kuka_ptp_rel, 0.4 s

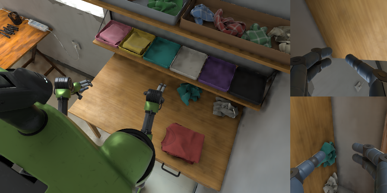R joints -13 5 112 -3 -97 9, 620 -118 1003, 86 6 -50, 50 3 86, 50, tips 0 -34 145, 12 33 147, -12 33 147. L joints 29 -16 131 -1 -97 -58, 440 337 972, 74 -20 -64, -49 49 -72, 25, tips 0 21 145, 12 -20 146, -12 -20 146. Torso joints 687. Base. Camera 3 -305 2017, 45 22 -86, 46 -89 1

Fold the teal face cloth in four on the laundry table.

R: PTP_REL {A1 5.90, A2 -1.30, A3 -2.23, A4 10.56, A5 4.77, A6 8.88}
R: GRIP(49.6)
L: GRIP(24.6)
